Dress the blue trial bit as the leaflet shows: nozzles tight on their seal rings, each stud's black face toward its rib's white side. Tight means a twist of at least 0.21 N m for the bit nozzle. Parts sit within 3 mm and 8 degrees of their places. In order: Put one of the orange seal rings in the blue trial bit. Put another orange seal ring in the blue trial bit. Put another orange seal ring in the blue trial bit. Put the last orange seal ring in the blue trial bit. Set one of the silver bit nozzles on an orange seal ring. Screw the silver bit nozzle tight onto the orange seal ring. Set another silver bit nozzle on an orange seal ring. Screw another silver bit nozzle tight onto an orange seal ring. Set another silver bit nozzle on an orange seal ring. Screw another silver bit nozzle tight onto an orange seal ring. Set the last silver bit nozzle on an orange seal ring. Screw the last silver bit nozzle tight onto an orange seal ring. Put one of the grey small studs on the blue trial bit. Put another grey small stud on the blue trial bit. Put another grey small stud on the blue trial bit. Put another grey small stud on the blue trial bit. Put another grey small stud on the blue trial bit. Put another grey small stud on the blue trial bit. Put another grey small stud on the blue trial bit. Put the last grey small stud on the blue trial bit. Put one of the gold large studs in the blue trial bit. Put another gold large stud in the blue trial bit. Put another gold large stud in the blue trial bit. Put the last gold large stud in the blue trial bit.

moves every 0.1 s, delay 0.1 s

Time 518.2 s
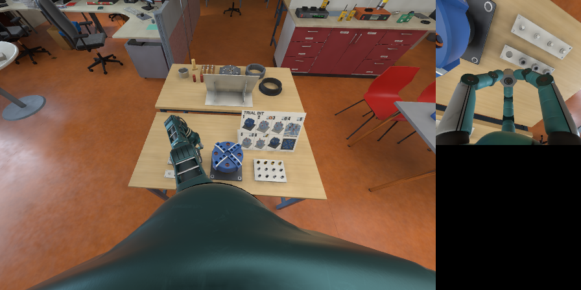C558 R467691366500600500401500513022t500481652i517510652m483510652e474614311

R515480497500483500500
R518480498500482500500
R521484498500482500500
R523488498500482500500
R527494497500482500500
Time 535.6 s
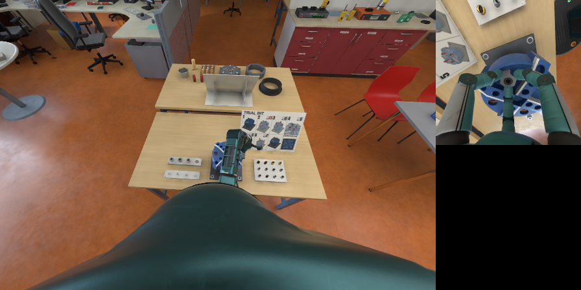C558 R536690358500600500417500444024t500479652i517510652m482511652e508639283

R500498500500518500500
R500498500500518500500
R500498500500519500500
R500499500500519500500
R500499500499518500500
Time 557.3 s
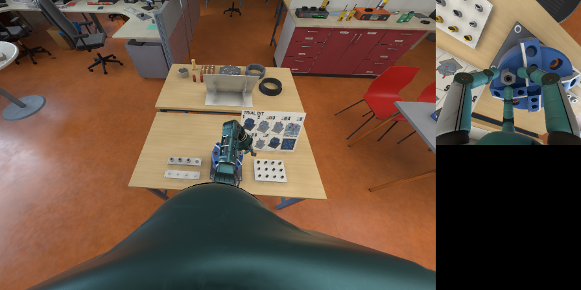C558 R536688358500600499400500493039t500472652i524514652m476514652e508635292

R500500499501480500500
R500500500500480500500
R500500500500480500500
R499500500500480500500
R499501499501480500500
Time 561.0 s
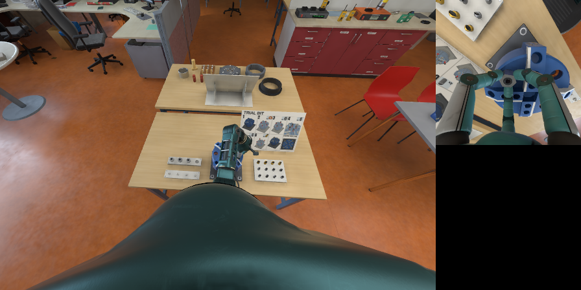C558 R536691358500600501401500487023t500480652i516509652m482511652e508636291

R500500501500519500500
R500500501500518500500
R500501500500518500500t500511495i486492492m515491492
R500500501500519500500i486492493m514491493
R501500500500519500500t500510496i488493494m513492494
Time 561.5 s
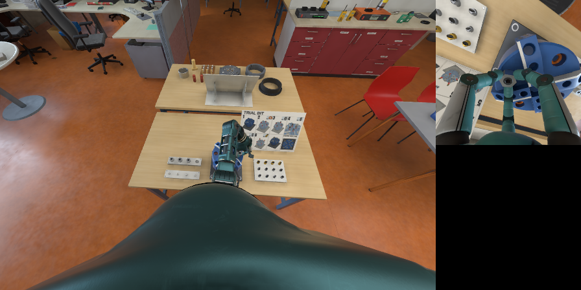C558 R536691358500600500401500516023t500480652i516509652m482510652e508633296

R501500500500519501500
R501500500500519501500t500511495i486492492m515491492
R501500500499519500500i486492493m514491492
R501500500499518500500m515491492
R501500499500515500500t500512494i484491491m517490491
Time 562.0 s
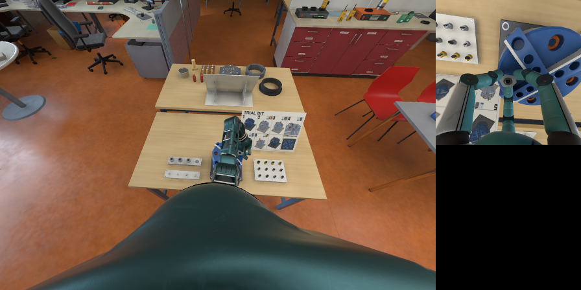C558 R536691358500600500412500548023t500480652i516510652m482511652e510628301

R501500499500511500500t500514494i482490490m518489490
R500500499500508500500m518489490
R500500500500505500500m518489490
Rt500512494i484491491m517489491
Rt500509496i488493494m513492494
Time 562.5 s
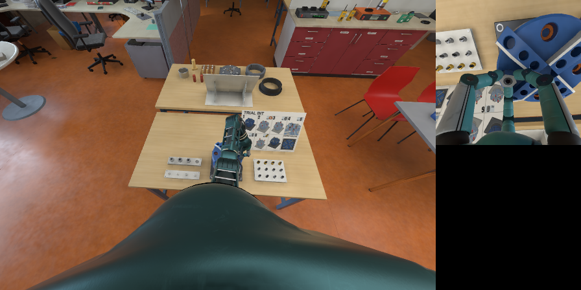C558 R536691358500600500423500564023t500480652i516509652m482510652e511626304

Rt500510496i487493493m514491493
Rt500509496i488493494m513492494
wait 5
R501499500t500506497i492496496m509494496
R501498500t500501499i498499499m502499499
R501495500500497500500t500499500i501500500m499500500
R501493500500493500500t500499500m499501500
R501494500500488500500t500498500i501501500m498501500
R500498500500483500500t500498500m498501500
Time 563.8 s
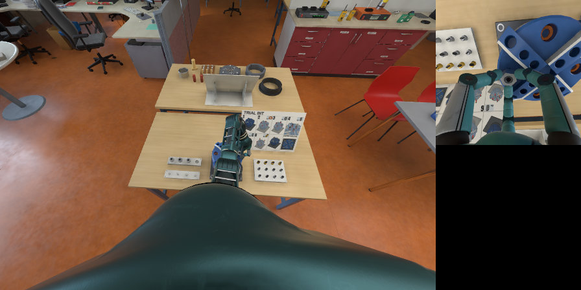C558 R536689358500600500421500561027t500478652i519511653m480511653e511626303

R499500499500481500500t500495500i505503499m496502500
R500500499500480500500i505503499
R500501499500480500500t500497500
R500501500500480500500
R500501500500481500500i500500501
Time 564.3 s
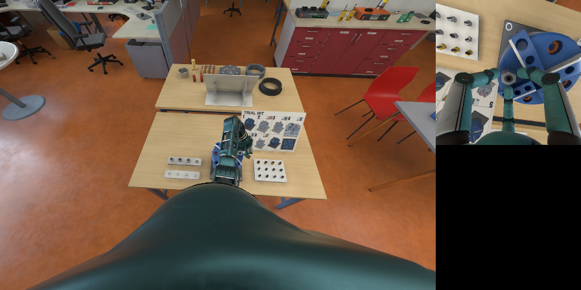C558 R536689358500600500404500529038t500473652i524514652m477514653e509632297

R500500500500481500500
R500500500500481500500
R500500500500480500500
R500499500501480500500
R500499500501480500500
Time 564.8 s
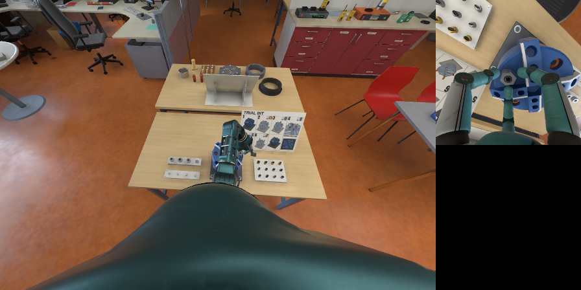C558 R536689358500600499400500494038t500473652i524514653m476514653e508635291

R500500500500480500500
R500500500500481500500
R500500500500481500500
R500500500501481500500
R500500500500480500500
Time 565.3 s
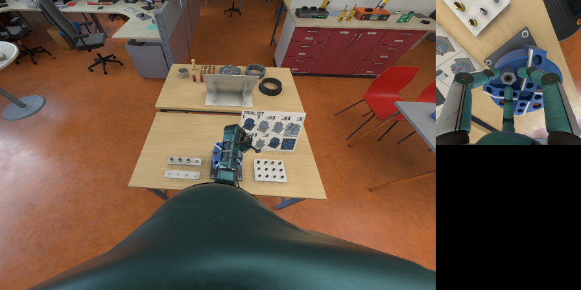C558 R536689358500600499408500460038t500473652i524514653m476514653e508638286

R500500500500480500500
R500500500500480500500
R500500500501481500500
R500499500501481500500
R500500499500481501500
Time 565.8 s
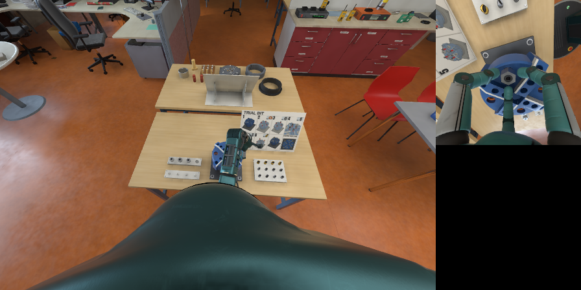C558 R536688358500600500427500431038t500473652i524514653m476514653e509640281

R500501500500481501500
R500503500500483500500
R500505500500487500500
R500505500500491500500
R500504500500494500500
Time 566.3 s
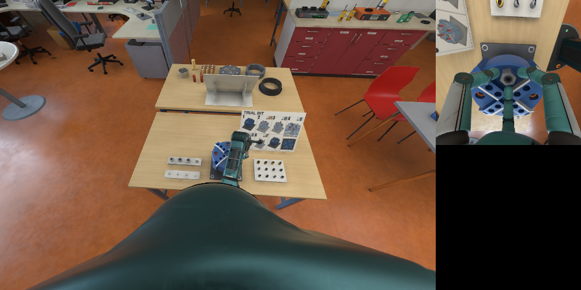C558 R536690358500600500450500413038t500473652i524514653m476514653e510641280

R500503500
R500502500500499500500
hold
hold
Rt500504501i495497500m505497500
hold
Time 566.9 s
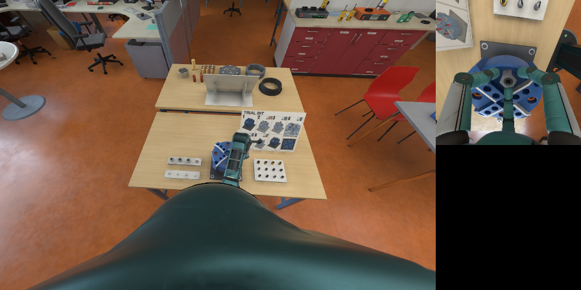C558 R536691358500600500454500411038t500473652i524514653m476514653e510641279

Rt500505500i495497500
Rt500506500i495497500m505497500
Rt500506500i495497500m505497500
Rt500501500i497498500m501500500
Rt500506497i492495496m508495496
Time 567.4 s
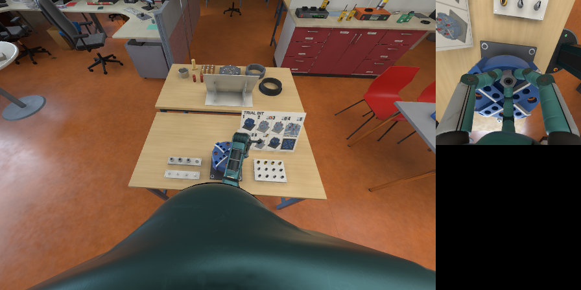C558 R536691358500600500454500411025t500479654i518510654m481511654e510641279

Rt500512494i485491491m515491491
R500500500
hold
Ri487492493m514492493
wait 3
R500498500
hold
hold
R500498500501503500500
R500499500501508500500
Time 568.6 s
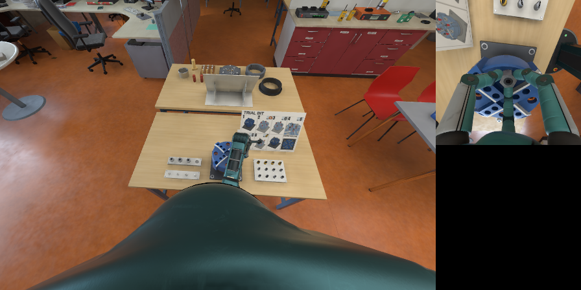C558 R536691358500600500453500412023t500480653i517510653m482510653e510641279

R500499500500513500500
R500499500500517500500
R500499500500519500500
R500499500500519500500
R500499500500519500500
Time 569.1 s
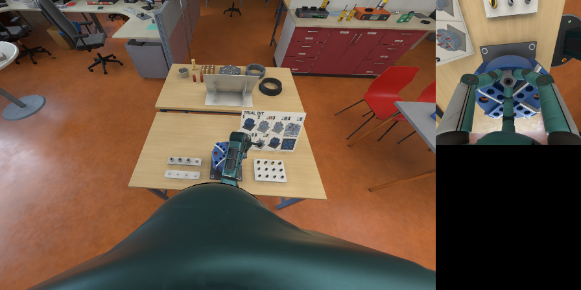C558 R536691358500600500434500424023t500480653i517510653m482510653e509640280

R500499500500519500500
R500499500500518500500
R500499500500518500500i486492492m515491492
R499498500499519500500
R499498501499519500500i487492493m514491493
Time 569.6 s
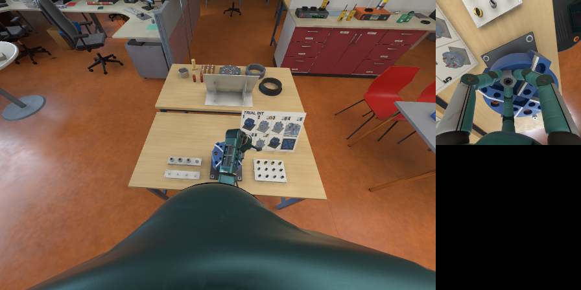C558 R536691358500600501414500450023t500480652i517510653m482510653e508639284

R500499501500519500500m514492493
R500498500500519500500t500512494i485491491m515490491
R500499500500519500500t500514493i483490490m517489490
R500499501500519500500t500512494i485491491m516490491
R500498501500519500500t500510495i487493493m513492493
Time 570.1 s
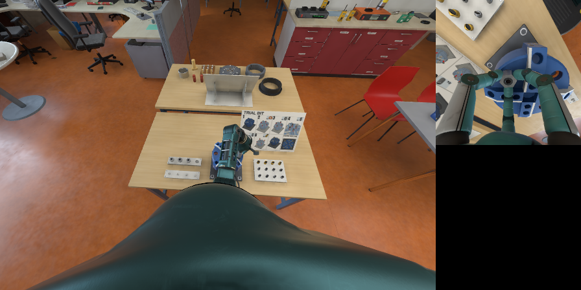C558 R536691358500600500402500482023t500480652i517510652m482510652e508636289

R500498500500518500500t500512495i485491492m515491492
R500498500500518500500t500514494i483490491m517489491
R500498500500519500500t500515493i481489489m519488489
R500498500500519500500t500510495i486492493m513492493
R500498500500519500500t500511495i486492492m514491492
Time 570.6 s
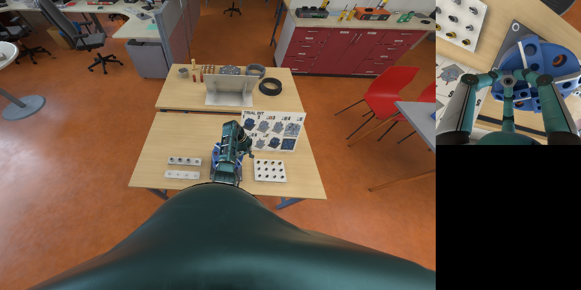C558 R536691358500600500402500518023t500480652i517510652m483510652e509632296

R501499500500519500500t500513494i484491491m516490491
R501499500500519500500t500511495i486492492m514491492
R501498500499519500500m514491492
R501498500499518500500t500513494i484491491m516490491
R501498500500515500500t500514493i482490490m518489490
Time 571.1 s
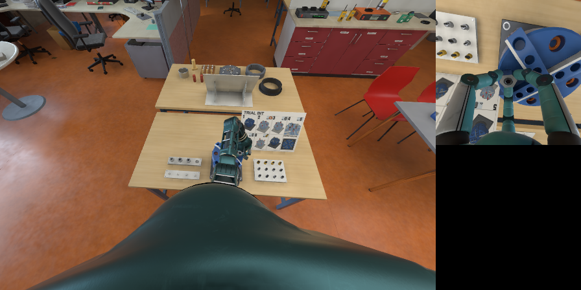C558 R536691358500600500413500550023t500480652i517510652m482510652e510627302

R501498500500512500500t500515493i481489489m519488489
R501498499500509500500
R501498499500506500500
R501498499500503500500
hold
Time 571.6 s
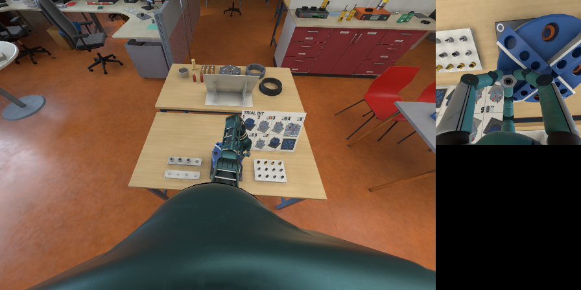C558 R536691358500600500423500564023t500481652i517510652m483510652e511626304

hold
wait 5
R501496499t500508497i489494495m511493495
R500495499t500501500i499499500m501499500
R500493499500497500500t500499500i501500500m499500500
R500492499500494500500t500499499i501501499m499501499
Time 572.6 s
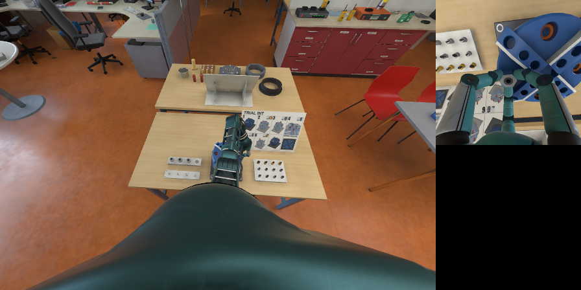C558 R536690358500600500423500564025t500480653i518510653m481511653e511626304

R500494499500489500500t500498499i501501499m499501499
R500498500500483500500t500497500m498501500
R499501500500480501500t500494500i505503500m495503500
R499501500500480500500
R500501500500480500500t500497500
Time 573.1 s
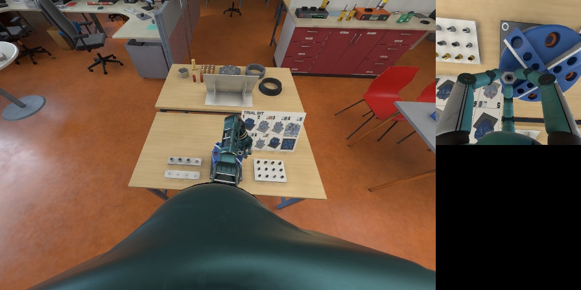C558 R536688358500600500410500543034t500475652i521512652m478513652e509630300

R500500500500480500500i502501500
R501500500500480500500
R500500500500480500500
R500501500500480500500
R500500500500480500500
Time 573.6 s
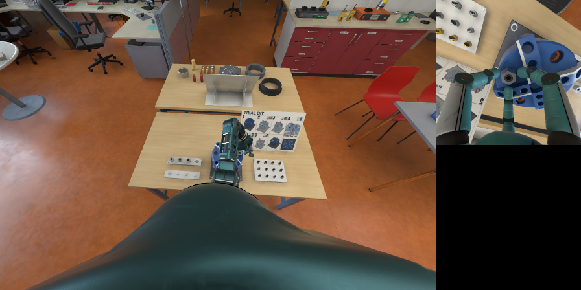C558 R536688358500600500400500509039t500473652i524514652m476514652e508634294

R501500499501480500500
R501500500501480500500
R500501499500480500500
R499500500500480500500
R499500500500480500500
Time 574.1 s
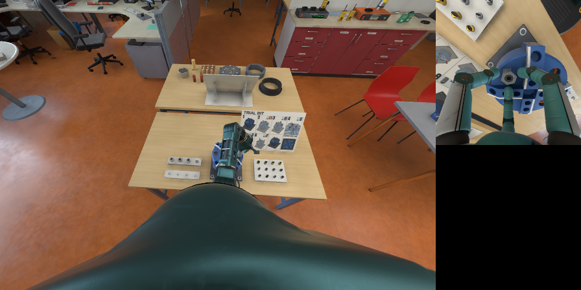C558 R536689358500600499404500473039t500473652i524514652m476514652e508637288

R500500500501480500500
R500500500501480500500
R500500500500480500500
R500501500500481500500
R500503500500484500500
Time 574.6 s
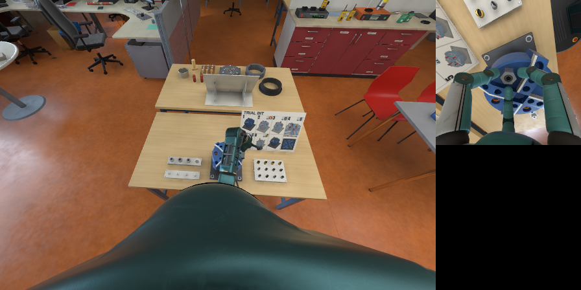C558 R536689358500600500420500441039t500473652i524514652m476514652e509639283

R500504500500488500500
R500504500500492500500
R501503499500495500500
R500502499
R500501500501499500500
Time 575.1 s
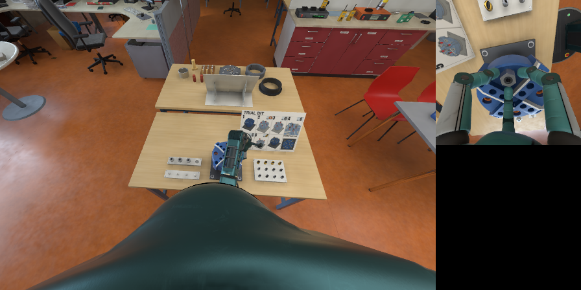C558 R536690358500600499431500428039t500473652i524514652m476514652e509640281

hold
R500500500
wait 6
Rt500504500i496498500m504498500
hold
Rt500504500i496498500m504498500
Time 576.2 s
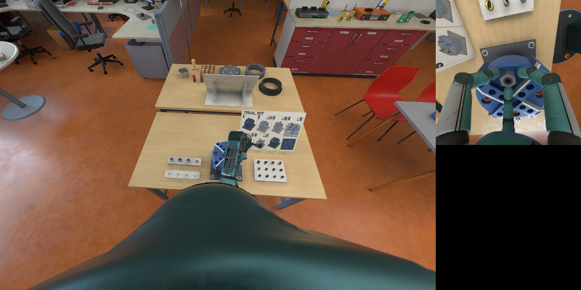C558 R536690358500600500431500428037t500474652i523513652m476514652e509640281

Rt500504500i496498500m504498500
Rt500504500i496498500m501500500
Rt500499500i496498500
Rt500502499i497498498m505497498
Rt500508497i490494495m512493495
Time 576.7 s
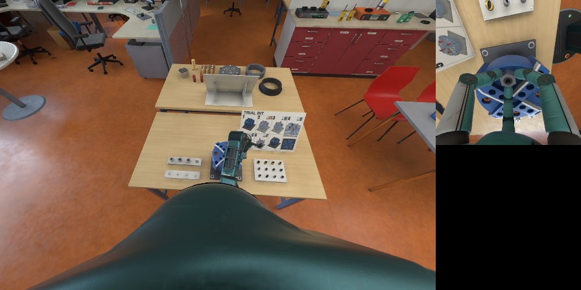C558 R536690358500600500431500428028t500478652i518511653m479512653e509640281

R500501500t500511496i487492493m515491493
hold
Rt500510496m514492493
R500500500500502500500i487492493m515492493
R500500500500505500500
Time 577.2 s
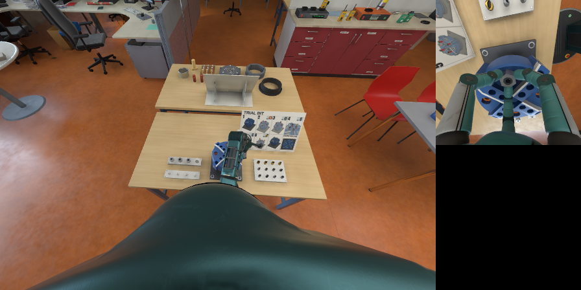C558 R536691358500600500430501428025t500480652i517510652m481511652e509640281

R500500500500510500500t500511495i486492493m515491492
R500500500500515500500m516491492
R500500500499518500500
R500500500499519500500i485492492m516491492
R500500501500519500500t500512495m517491492
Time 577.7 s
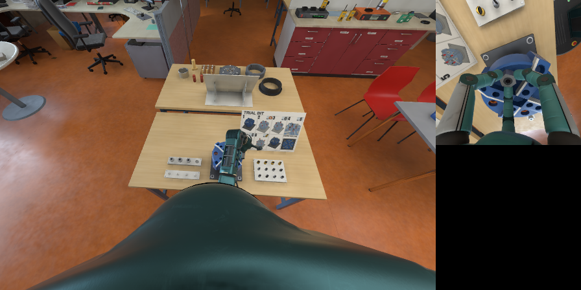C558 R536691358500600500415500448024t500480652i517510652m481511652e508639284

R500500501500518500500i485491492
R500500501500519500500m517491491
R500500501500519500500t500513494i483490490m519490490
R500500501500519500500
R500500500500518500500m519490490
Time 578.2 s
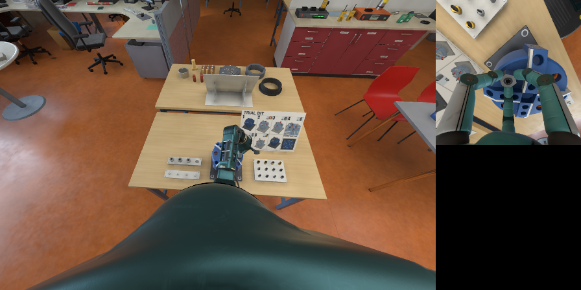C558 R536691358500600500403500476024t500480652i517510652m481511652e508637288

R500500500500518500500m519490490
R500500500500519500500
R500500501500519500500
R500500501499518500500
R500500500499518501500
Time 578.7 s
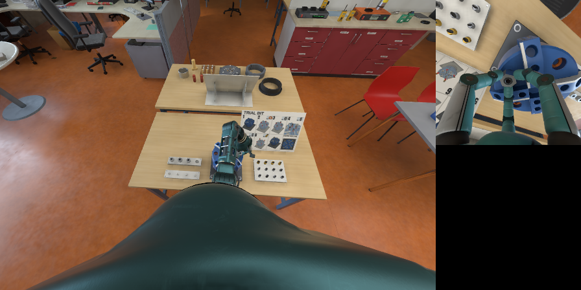C558 R536691358500600500401500512024t500480652i517510652m482511652e508633295

R500500500500519501500
R500500500500519500500
R500500500500519500500
R500500499500519500500
R501500499500518500500
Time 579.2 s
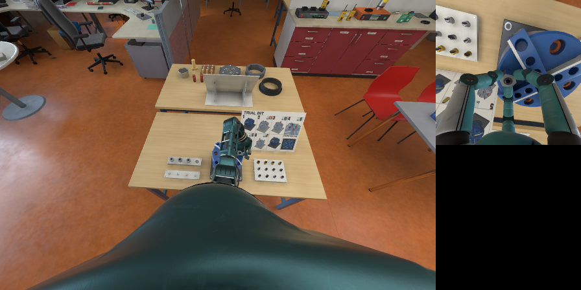C558 R536691358500600501410500544024t500480652i517510652m482511652e510629300

R501501500499517500500
R501501500499514500500
R501500500500511500500
R501500500500507501500t500513494i483490491m519491490
R500500500500504501500m519491490
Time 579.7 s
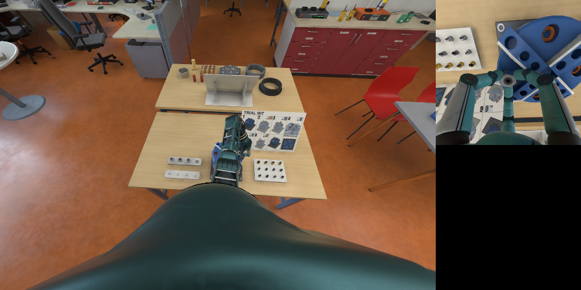C558 R536691358500600500422500563024t500480652i517510652m482511652e511626304

R500500500500502500500m519491490
Rm519491490
Rm519491490
Rm519491490
Rm519491490
Rm519491490
Rm519491490
Rm519491490
Rm519491490
Rt500508497i491494496m511495495
R501499500t500501500i499499500m501499500
R501497500500499500500t500499500i501500500m499500500
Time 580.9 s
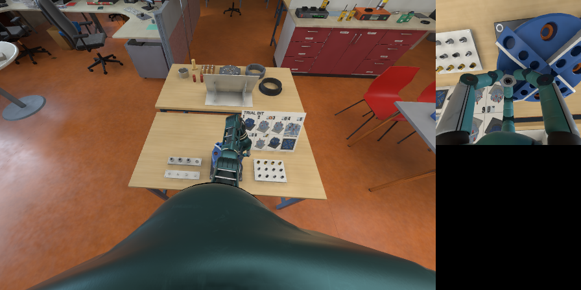C558 R536691358500600500423500564024t500480652i517510652m481511652e511625305

R501495500500496500500t500499500i501501500m499501500
R501494500500491500500t500498499i501501499m499501499
R500495500500486500500t500497499i501501499m498501499
R499498500500482500500t500495500i504502499m497502500
R499500500500480500500i504502500
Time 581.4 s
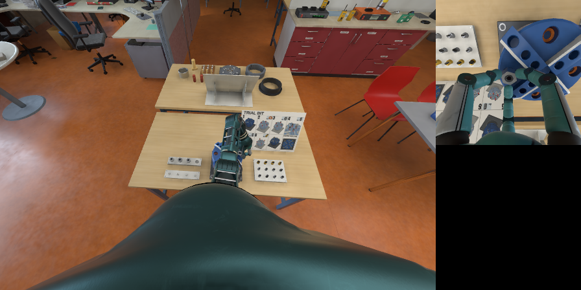C558 R536688358500600500415500553031t500476651i520512652m479512652e510628302

R500501500500480500500t500497501
R500501500500480500500
R500500500500480500500m499501500
R500499500500480500500
R500499499500481500500
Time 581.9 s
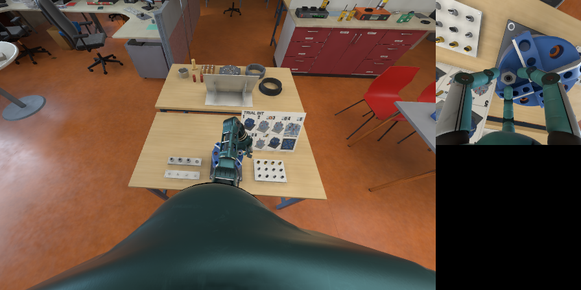C558 R536689358500600500402500519038t500473652i524514652m476514652e509632296

R500500499501481500500
R500500499501481500500
R500500500500480500500
R500500500500480500500
R500500501500480500500
